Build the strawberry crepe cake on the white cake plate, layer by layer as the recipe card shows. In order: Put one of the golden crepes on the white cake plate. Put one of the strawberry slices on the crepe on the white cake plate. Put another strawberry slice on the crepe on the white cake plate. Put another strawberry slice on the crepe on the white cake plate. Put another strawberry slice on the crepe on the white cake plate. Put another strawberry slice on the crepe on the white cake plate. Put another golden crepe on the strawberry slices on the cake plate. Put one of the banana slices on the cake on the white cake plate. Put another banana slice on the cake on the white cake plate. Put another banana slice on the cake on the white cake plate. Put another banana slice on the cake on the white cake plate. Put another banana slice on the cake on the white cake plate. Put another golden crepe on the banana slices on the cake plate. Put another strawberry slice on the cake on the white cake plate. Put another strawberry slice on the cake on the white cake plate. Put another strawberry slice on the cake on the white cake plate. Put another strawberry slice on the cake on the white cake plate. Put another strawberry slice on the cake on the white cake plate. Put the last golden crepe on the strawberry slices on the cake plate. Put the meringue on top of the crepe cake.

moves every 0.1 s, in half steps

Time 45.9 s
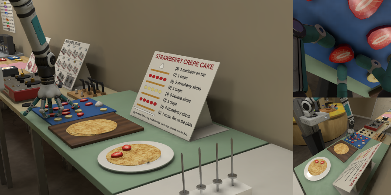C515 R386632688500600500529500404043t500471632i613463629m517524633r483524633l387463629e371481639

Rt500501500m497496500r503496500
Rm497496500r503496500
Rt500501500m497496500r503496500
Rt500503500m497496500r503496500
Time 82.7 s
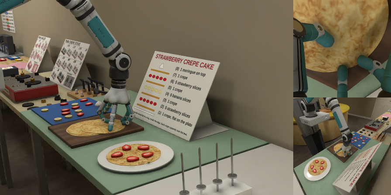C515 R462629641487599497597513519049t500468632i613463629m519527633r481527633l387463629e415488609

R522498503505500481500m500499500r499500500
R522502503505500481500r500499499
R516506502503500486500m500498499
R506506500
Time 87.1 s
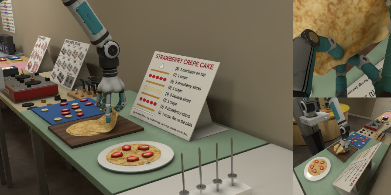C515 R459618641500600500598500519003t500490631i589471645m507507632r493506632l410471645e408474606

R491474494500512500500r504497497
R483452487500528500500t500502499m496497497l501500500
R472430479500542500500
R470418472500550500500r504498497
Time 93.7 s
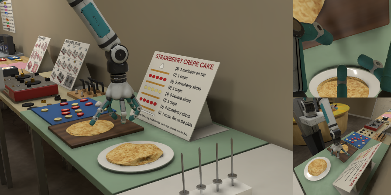C515 R468619621500600499575499434052t500466635i610465632m520528635r480528635l387463629e414474595

R463498604502488500500
R465498605502488500500
R467496605502488500500
R464496602502488500500
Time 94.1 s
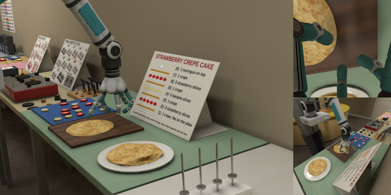C515 R460619645500600499581500441052t500466635i610465632m520528635r480528635l387463629e409476607

R464498602502488500500
R464498602502490500500
R462498602500490500500
R464498600500488500500
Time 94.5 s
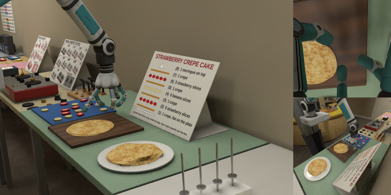C515 R452619668500600499585500448052t500466635i610465632m520528635r480528635l387463629e403480618

R466500601502488499500
R468504599502488500500
R470510593502490500500
R473522582502492500500
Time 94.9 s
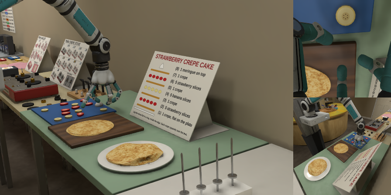C515 R446621689500600499589500455052t500466635i610465632m520528635r480528635l387463629e399488629

R477532566502492500500
R485536542
R494532517
R498518501
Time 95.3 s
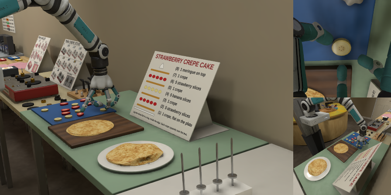C515 R443628697500600499591500458052t500466635i610465632m520528635r480528635l387463629e397498634

R499504498
hold
hold
R500512498t500502498i502499498m499498498r502498498
R500526498t500505498m497496498r503496498
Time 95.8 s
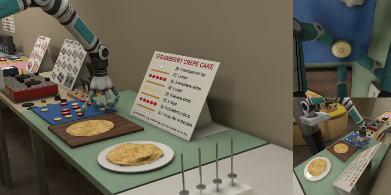C515 R443629697500600500591500458051t500466634i610464632m520527634r480527635l387463629e398500635

R499522498t500505498m497496498r503496498
Rm497496499
Rm497496500r503496500
Rm497496500r503496500
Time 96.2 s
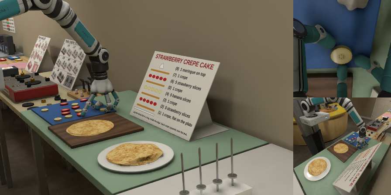C515 R443632697500600500591500458040t500471632i611464631m516522632r483523632l387463629e398502635

Rt500501500m497496500r503496500
Rt500502500i502499498m497496500r503496500
Rt500505500m497496500r503496500
Rt500505500m497496500r503496500
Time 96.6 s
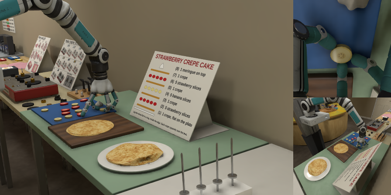C515 R443632697500600500591500458031t500473632i611464631m513518632r487518632l387463629e398502635

Rt500505500m497496500r503496500
Rt500500499m500499499r501499499l501500501
R501494496t500501498i498501501m499499498l504501504
R501490496i497501503l506502505
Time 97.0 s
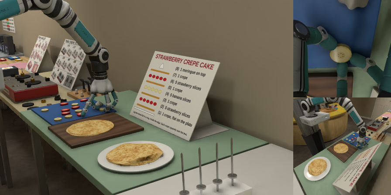C515 R443632697500600500591500458029t500474632i610464632m512517632r488517632l389464631e398501635

R500482498i497501503
R499476496i499500501l503501503
R501464490i499500501m500499500l505502504
R504458484
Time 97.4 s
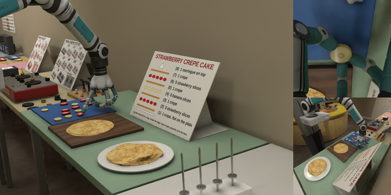C515 R443626696500600500591500458029t500475632i607465634m512517632r488517632l395466636e397497634

R504464483l502501502
R502478484t500501500m499499499l502500501
R502488490l501500500
Rl499500499
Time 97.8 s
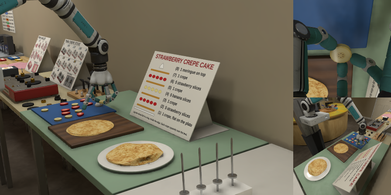C515 R444622694500600500591500458029t500474632i607465634m512517632r488517632l398467638e397492632

Rt500502499r501498499l501500500
hold
R500498494
R503498480l499500500
R507498463
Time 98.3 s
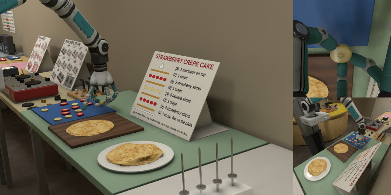C515 R444622691500600500591500458029t500475632i607465634m512517632r488517632l398466638e398492631

R517496434m499499500l498500499
R525496409i501500499
R529498394
R530498392l499499499
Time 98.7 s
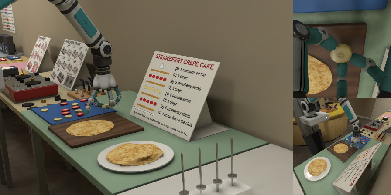C515 R450622672500600500591500458029t500475632i607465634m512517633r488517632l397467637e401485624

R530500392i499500500
R530500390i498501501r500499500l499499499
R528500390i498501502l499500499
R528498391m499499499
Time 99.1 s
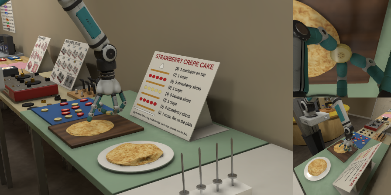C515 R455622652500600500591501458029t500475632i606466635m512517633r487517633l396466636e407478613

R528498391
R528498390i500500499
R528498390t500501500i502499498
R528498390i501500499
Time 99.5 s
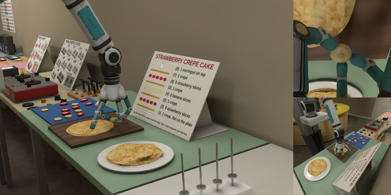C515 R462622625500600500591501458029t500474633i606466635m512517633r487517633l395466636e412475601

R528498391
R530496392
R528498390
R526498389
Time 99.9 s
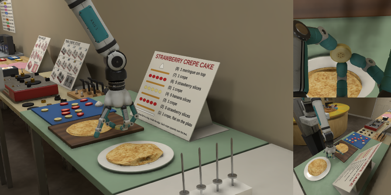C515 R469622601499600501591501458029t500474633i606466635m512517632r487517633l395466636e416473588

R525500393
R526502399
R522510413
R516516428
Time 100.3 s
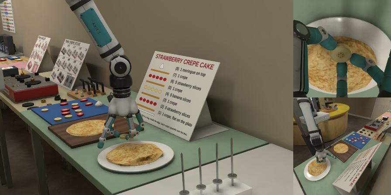C515 R474624581499600501591501458029t500474633i606466635m512517632r487517633l395466636e420474575

R510524451
R504526474
R500516492
R499504498
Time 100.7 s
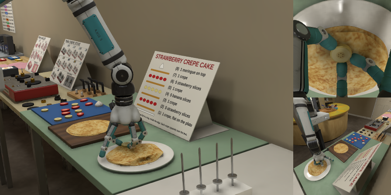C515 R475628576499600500591501458029t500474633i606466635m512517632r487517633l395466636e423478572

hold
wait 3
R498498501
hold
R496498501
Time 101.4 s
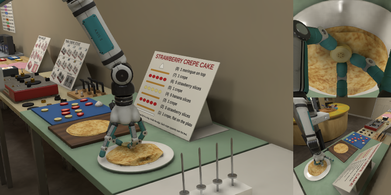C515 R475628576500600500591500458029t500474633i606466635m512517632r487517633l395466636e423478572

hold
hold
Rm500499500r501499499
R498500500t500501500m500499500
